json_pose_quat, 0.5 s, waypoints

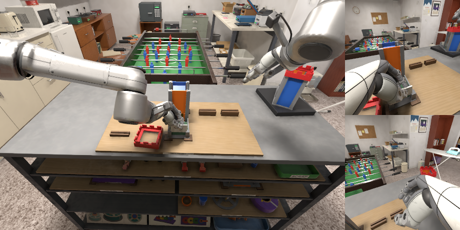R 632 -249 248, 38 43 -82, 73 -69 -3, 38, tips 14 24 134, 26 78 135, 7 78 135, -11 43 72. L 582 -24 74, 0 -53 -85, -100 8 -5, 0, tips 18 -46 133, 25 -62 133, 7 -60 132, -11 -43 71. Camera 141 -1 484, 78 0 -63, 0 -100 0
{"right": {"position": [0.632, -0.249, 0.248], "rotation": [0.131, -0.877, -0.374, -0.272], "gripper": 0.038, "thumb": [0.014, 0.024, 0.134], "index": [0.026, 0.078, 0.135], "middle": [0.007, 0.078, 0.135], "ring": [-0.011, 0.043, 0.072]}, "left": {"position": [0.582, -0.024, 0.074], "rotation": [0.188, 0.647, -0.710, 0.205], "gripper": 0.000, "thumb": [0.018, -0.046, 0.133], "index": [0.025, -0.062, 0.133], "middle": [0.007, -0.060, 0.132], "ring": [-0.011, -0.043, 0.071]}}

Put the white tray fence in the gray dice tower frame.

{"right": {"thumb": [0.015, 0.024, 0.134], "index": [0.025, 0.078, 0.135], "middle": [0.007, 0.079, 0.135], "ring": [-0.010, 0.044, 0.072]}, "left": {"position": [0.582, -0.023, 0.059], "rotation": [0.182, 0.644, -0.715, 0.206], "thumb": [0.023, -0.067, 0.124], "index": [0.023, -0.052, 0.130], "middle": [0.006, -0.051, 0.127], "ring": [-0.011, -0.044, 0.071]}}
